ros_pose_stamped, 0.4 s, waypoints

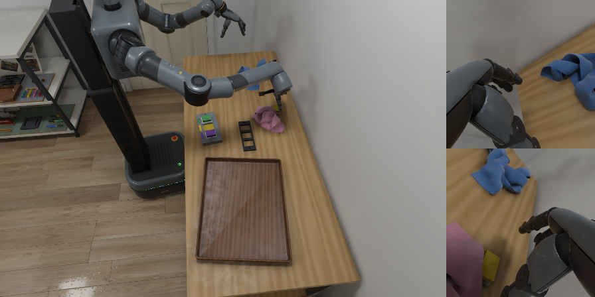R 702 -288 83, 25 -2 -97, 29 96 6, 71, tips 17 -13 122, 29 105 124, 6 44 75, -13 40 66. L 588 146 191, 0 0 -100, -100 0 0, 96, tips 17 13 122, 29 -106 123, 6 -107 125, -18 -107 121. Base. Camera 209 -1118 953, 14 57 -81, 97 -25 -1
right_pose: {position: {x: 0.7022, y: -0.2884, z: 0.0831}, orientation: {x: 0.148, y: 0.981, z: 0.009, w: 0.128}}
right_gripper: {position: 0.0706}
right_thumb: {thumb_x: 0.0172, thumb_y: -0.0128, thumb_z: 0.1219}
right_index: {index_x: 0.0290, index_y: 0.1050, index_z: 0.1238}
right_middle: {middle_x: 0.0056, middle_y: 0.0436, middle_z: 0.0748}
right_ring: {ring_x: -0.0131, ring_y: 0.0402, ring_z: 0.0663}
left_pose: {position: {x: 0.5883, y: 0.1461, z: 0.1913}, orientation: {x: 0.707, y: -0.707, z: 0.000, w: 0.000}}
left_gripper: {position: 0.0960}
left_thumb: {thumb_x: 0.0169, thumb_y: 0.0126, thumb_z: 0.1220}
left_index: {index_x: 0.0291, index_y: -0.1060, index_z: 0.1235}
left_middle: {middle_x: 0.0056, middle_y: -0.1069, middle_z: 0.1246}
left_ring: {ring_x: -0.0180, ring_y: -0.1070, ring_z: 0.1210}
base: {forward: 0.0000, left: 0.0000, turn_left: 0.000}

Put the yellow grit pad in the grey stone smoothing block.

right_pose: {position: {x: 0.7026, y: -0.2887, z: 0.0745}, orientation: {x: 0.148, y: 0.981, z: 0.009, w: 0.128}}
right_gripper: {position: 0.0477}
right_thumb: {thumb_x: 0.0173, thumb_y: 0.0033, thumb_z: 0.1235}
right_index: {index_x: 0.0274, index_y: 0.0870, index_z: 0.1249}
right_middle: {middle_x: 0.0056, middle_y: 0.0438, middle_z: 0.0745}
right_ring: {ring_x: -0.0133, ring_y: 0.0403, ring_z: 0.0657}
left_pose: {position: {x: 0.5886, y: 0.1460, z: 0.1909}, orientation: {x: 0.707, y: -0.707, z: 0.000, w: 0.000}}
